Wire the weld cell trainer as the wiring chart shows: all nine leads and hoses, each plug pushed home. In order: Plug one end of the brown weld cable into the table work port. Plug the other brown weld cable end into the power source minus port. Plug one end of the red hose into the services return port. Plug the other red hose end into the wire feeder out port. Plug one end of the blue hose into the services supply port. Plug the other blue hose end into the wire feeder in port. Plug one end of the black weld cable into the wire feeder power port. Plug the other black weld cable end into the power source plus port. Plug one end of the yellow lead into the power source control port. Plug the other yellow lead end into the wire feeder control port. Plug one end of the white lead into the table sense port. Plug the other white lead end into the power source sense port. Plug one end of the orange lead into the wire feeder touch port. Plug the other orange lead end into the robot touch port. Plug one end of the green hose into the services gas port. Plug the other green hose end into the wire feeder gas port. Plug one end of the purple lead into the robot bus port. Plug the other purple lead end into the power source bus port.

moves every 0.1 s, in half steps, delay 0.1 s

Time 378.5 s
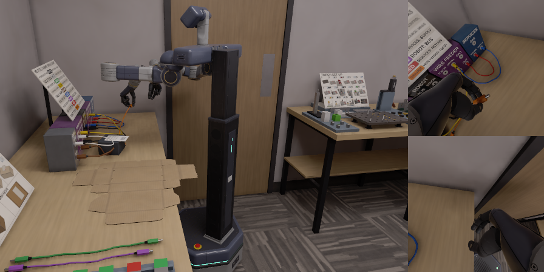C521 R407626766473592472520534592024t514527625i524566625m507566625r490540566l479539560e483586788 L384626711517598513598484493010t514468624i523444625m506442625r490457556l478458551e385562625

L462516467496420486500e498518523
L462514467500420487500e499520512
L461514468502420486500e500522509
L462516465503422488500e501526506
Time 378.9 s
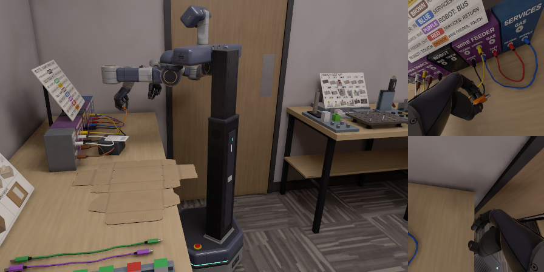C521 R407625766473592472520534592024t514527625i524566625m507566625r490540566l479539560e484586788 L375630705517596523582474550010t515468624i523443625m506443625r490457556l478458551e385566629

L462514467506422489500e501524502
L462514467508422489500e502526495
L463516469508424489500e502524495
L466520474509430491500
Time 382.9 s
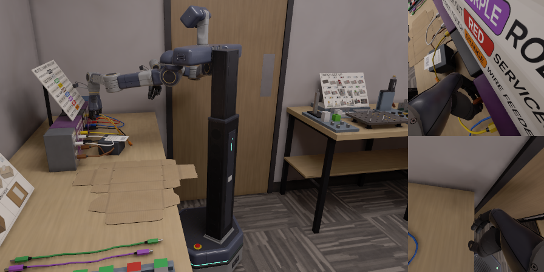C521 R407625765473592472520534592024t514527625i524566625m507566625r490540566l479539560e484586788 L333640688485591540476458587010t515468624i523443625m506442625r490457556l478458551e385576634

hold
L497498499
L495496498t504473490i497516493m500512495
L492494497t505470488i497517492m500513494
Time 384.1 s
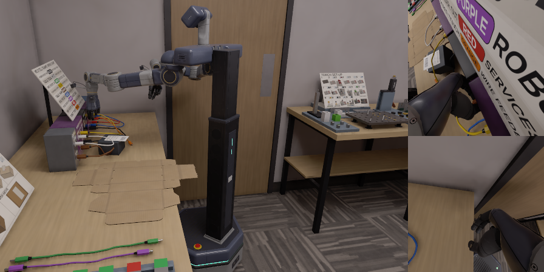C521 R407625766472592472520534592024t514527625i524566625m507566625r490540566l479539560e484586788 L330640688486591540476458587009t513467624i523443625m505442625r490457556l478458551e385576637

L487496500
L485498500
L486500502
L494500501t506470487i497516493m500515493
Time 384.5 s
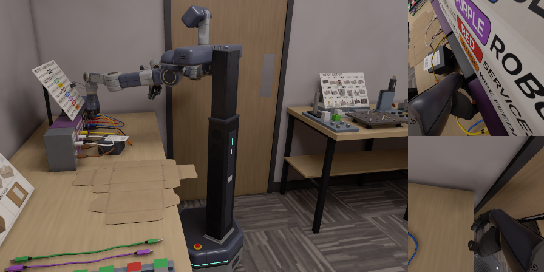C521 R407625765472592472520534592024t514527625i524566625m507566625r490540566l479539560e483586788 L330640688486591540475458587009t513467624i523443626m505442625r490457556l478458551e385576638

L499498498
L501498497e498492492
hold
hold
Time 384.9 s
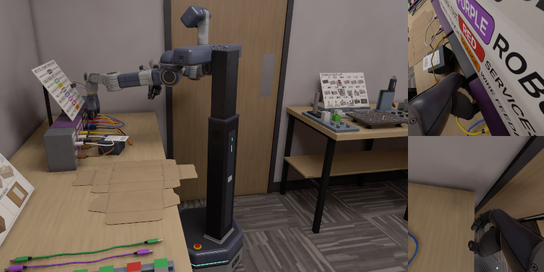C521 R406626766473592472520534592024t514527625i524566625m507566625r490540566l479539560e483586788 L330640688485591540476458587010t513467624i522443626m507442625r490457556l478458551e385576636

hold
hold
L503500501
L505500502t504477491i499512495m498511494
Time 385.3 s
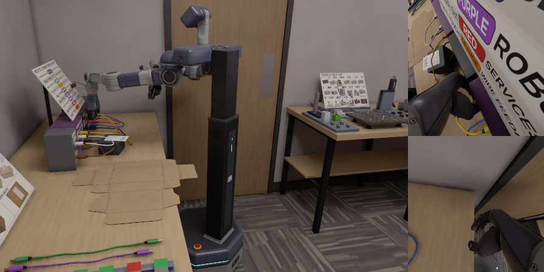C521 R407625766473592472520534592024t514527625i524566625m507566625r490540566l479539560e484586788 L330640688485591540476458587010t513467624i522443626m507442625r490457556l478458551e385575636

Lt501492498i500504499m499504499
L504498500t500501500i500499500m500499500
Lt500502500i499498500m501498500
Lt500503500i499497500m501497500
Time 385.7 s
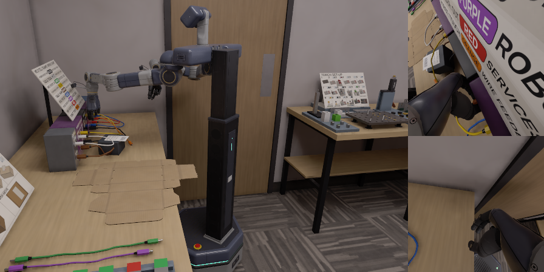C521 R407625765473592472520534592024t514527625i524566625m507566625r490540566l479539560e483586788 L330640688485590540476457587013t514469624i523441626m507440626r490457556l478458551e385575636

Lt500503500i499496500m501496500
L504498500t500504500i500494500m500494500r500502503l500502503
Lt501502500i501495500m499496500r501503504l500501503
Lr500502506l501502506
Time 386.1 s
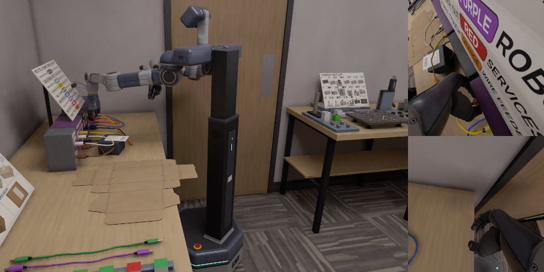C521 R407625766473592472520534592024t514527625i524566625m507566625r490540566l479539560e484586788 L331640688485590540476457587022t514472624i522435626m507435625r490458558l478459552e385575636

Li501499500l501501504
Lr500501503l500500503
Lr500500502l500500502
L504496498r500500502
L506486493r500500502
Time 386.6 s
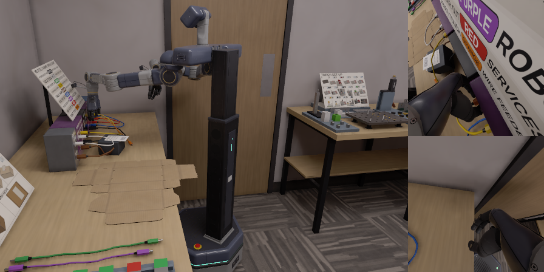C521 R407625765473592472520534592024t514527625i524566625m507566625r490540566l479539560e484586788 L331640688485590540476457587024t514473624i523434626m506434625r490460564l478460558e385575636

L511474490500502500500r500500502l501500501
L525464493497506504500
L542460500494512507500l500501501
L567460515490522511500
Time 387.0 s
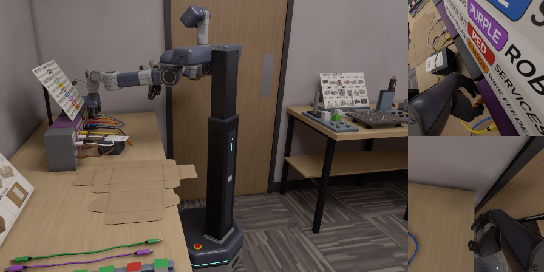C521 R407625765473592472520534592024t514527625i524566625m507566625r490540566l479539560e484586788 L333635687485591539478458588024t514473624i523434626m506434625r490460566l479460559e385573632

L585464527487530515500e500476485
L576472526489528514500
L556482520493520510500
L535490513496512506500
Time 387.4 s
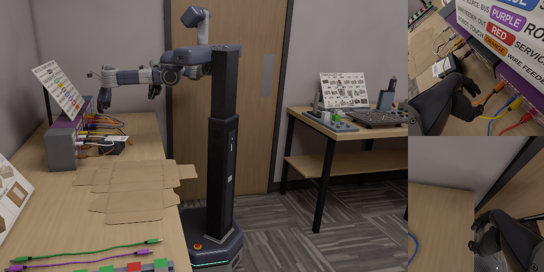C521 R407625765473592472520534592024t514527625i524566625m507566625r490540566l479539560e484586788 L348627691482592535500464593024t515473624i523434626m506434625r490460566l478461560e385569627

L518494505497506504500
L508496503
L504498500500502500500
hold
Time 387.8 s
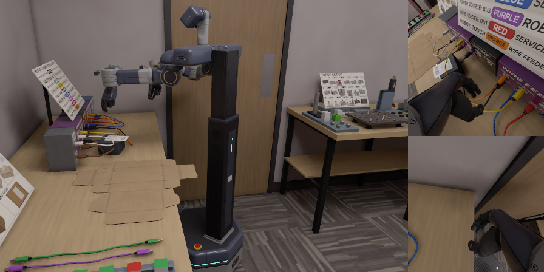C521 R407625765473592472520534592024t514527625i524566625m507566625r490540566l479539560e484586788 L353626693481592534506466594024t515473624i523434626m506434625r490460566l478461560e385568628

hold
hold
B500500502
B501499510
B503498522
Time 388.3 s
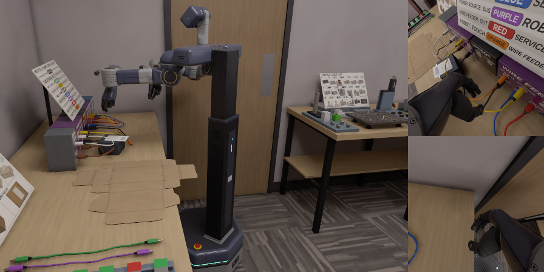C521 R407625765473592472520534592024t514527625i524566625m507566625r490540566l479539560e483586788 L353626693482592535507466594024t515473624i523434626m506434625r490460566l478461560e385568627

B505498533
B506497543
B507497553
B508496561
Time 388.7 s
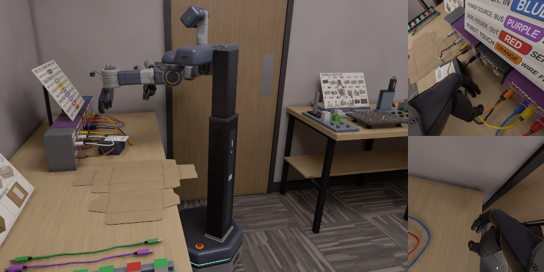C521 R397625758475592469511534593024t514527625i524566625m507566625r490540566l479539560e471586787 L350626680478592533498466594024t515473624i523434626m506434625r490460566l478461560e388568618

B509496567
B509496572
B510496575
B510495576
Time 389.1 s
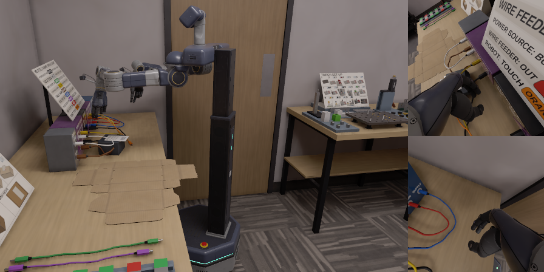C521 R378626737482592465492534594024t514527625i524566625m507566625r490540566l479539560e445586781 L349626652472592528479466592024t515473624i523434626m506434625r490460566l478461560e398568599

B510495576
B510495575
B509496571
B508496565
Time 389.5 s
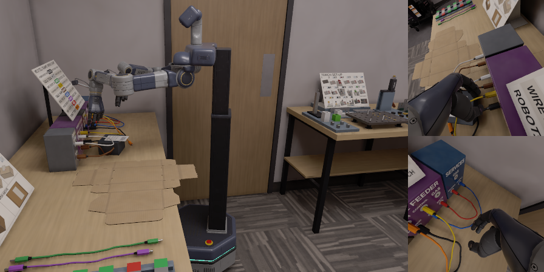C521 R363626710491592462471534589024t514527625i524566625m507566625r490540566l479539560e418586768 L354626620467592521458466584024t515473624i523434626m506434625r490460566l478461560e414568580

B508497558
B507497550
B505497540
B504498529
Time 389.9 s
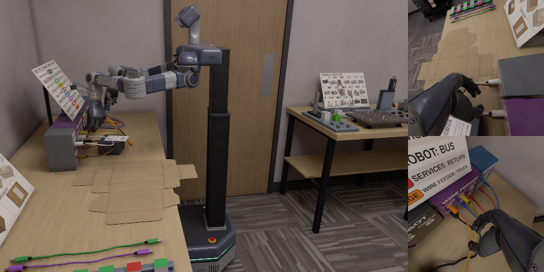C521 R356625687498592461455534583024t514527625i524566625m507566625r490540566l479539560e399586754 L363626597463592514444466575024t515473624i523434626m506434625r490460566l478461560e430568568

B503499518
B501500508
hold
hold
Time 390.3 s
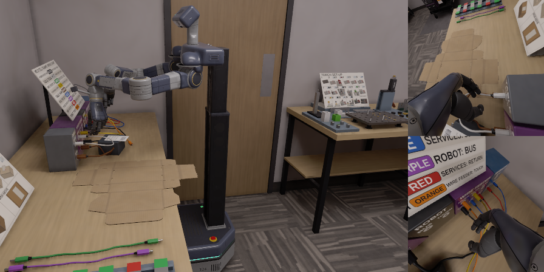C521 R354625678500592461450534580024t514527625i524566625m507566625r490540566l479539560e393586748 L367626589463592512439466572024t515473624i523434626m506434625r490460566l478461560e435568565

hold
hold
hold
R517506493504482501500
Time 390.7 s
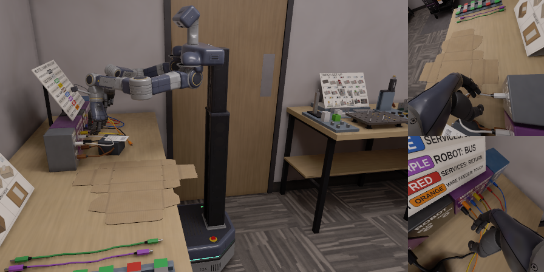C521 R354625679500592461450534580024t514527625i524566625m507566625r490540566l479539560e393586748 L367626589463592512439466572024t515473624i523434626m506434625r490460566l478461560e435568565

R533512484509464503500
R548520479514448507500
R559524472517434511500e499492504
R566528469518426515500e499490504
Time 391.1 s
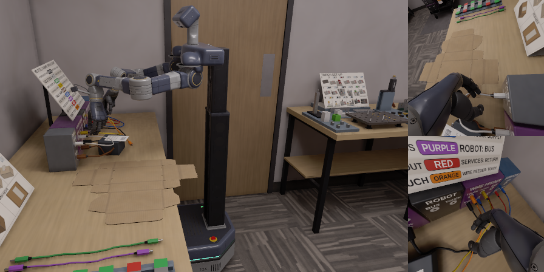C521 R362629675508595470426526563024t514527625i524566625m507566625r490540566l479539560e393586749 L367626589463592512439466572024t515473624i523434626m506434625r490460566l478461560e435568565

R571530468515422516500e501492504
R573536469513422517500e502496511
R568540471510426519500e503500510
R563546474506434519500e506506508
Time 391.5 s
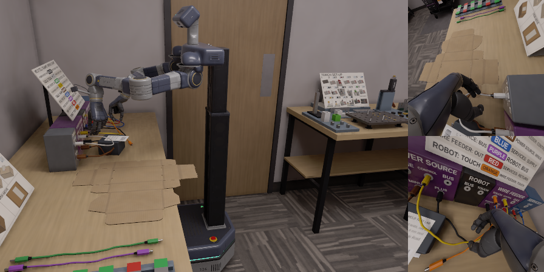C521 R377637668508599487401509512024t514527625i524566625m507566625r490540566l479539560e393584750 L367626589463592512439466572024t515473624i523434626m506434625r490460566l478461560e435568565

R557554476503440516500e506506508
R552560480501448515500
R544560484500458513500
R532546488499470508500
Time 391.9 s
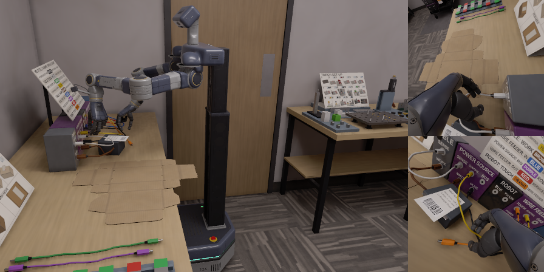C521 R389649663500600491405497469024t514527625i524566625m507566625r490540566l479539560e394586752 L367626589463592512439466572024t515473624i523434626m506434625r490460566l478461560e435568565

R522532493500480506500
R511518498499488504500
R506510500499494502500
R504504501
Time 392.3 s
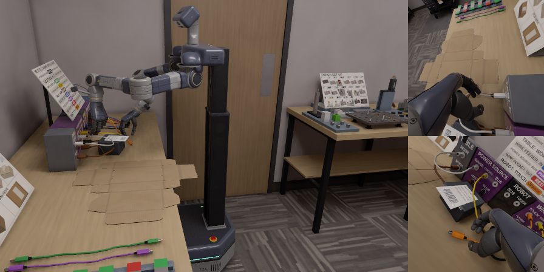C521 R392656662497600491410493456024t514527625i524566625m507566625r490540566l479539560e396589752 L367626589463592512439466572024t515473624i523434626m506434625r490460566l478461560e435568565

hold
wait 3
R503498499
Re495492496
R502498501500498500500
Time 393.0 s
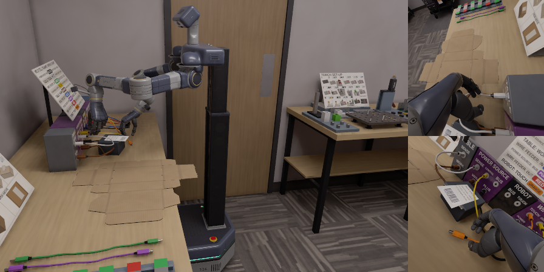C521 R393656662497600491411493456024t514527625i524566625m507566625r490540566l479539560e396590752 L367626589463592512439466572024t515473624i523434626m506434625r490460566l478461560e435568565

hold
R502500501
R503502499
R506506489507500505500
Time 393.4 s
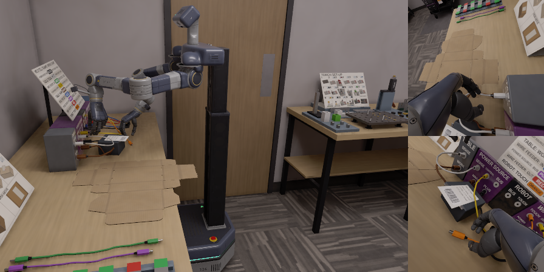C521 R392656662497600491411493455024t514527625i524566625m507566625r490540566l479539560e395589752 L367626589463592512439466572024t515473624i523434626m506434625r490460566l478461560e435568565

R511512483514498509500
R513518477516498510500
R512524479516498510500
R509528486511498506500
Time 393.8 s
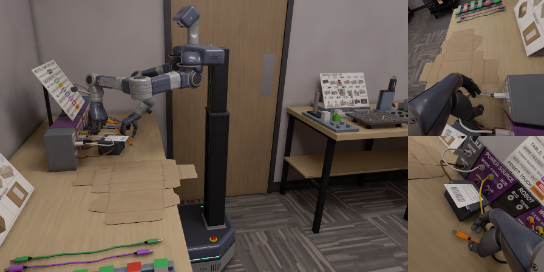C521 R394659658492600499412493454024t514527625i524566625m507566625r490540566l479539560e393591743 L367626589463592512439466572024t515473624i523434626m506434625r490460566l478461560e435568565

R504528495
R502524501e501508490
R501516503499500502500
R502508501
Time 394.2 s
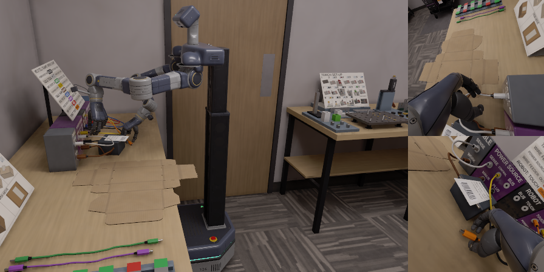C521 R395665656490599504412493453024t514527625i524566625m507566625r490540566l479539560e393594737 L367626589463592512439466572024t515473624i523434626m506434625r490460566l478461560e435568565

hold
hold
Rt501505500i500496500m500496500
Rt501506500
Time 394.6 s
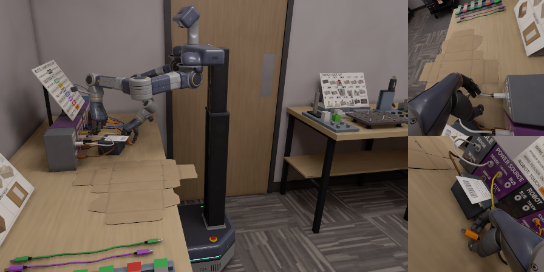C521 R395666656489599504412492453024t514527625i524566625m507566625r490540566l479539560e393595737 L367626589463592512439466572024t515473624i523434626m506434625r490460566l478461560e435568565

Ri500495500m500495500
Rt500505500i499495500m500495500
Rt500503500i500495500m500495500
Rt500500499i500495500m500501500
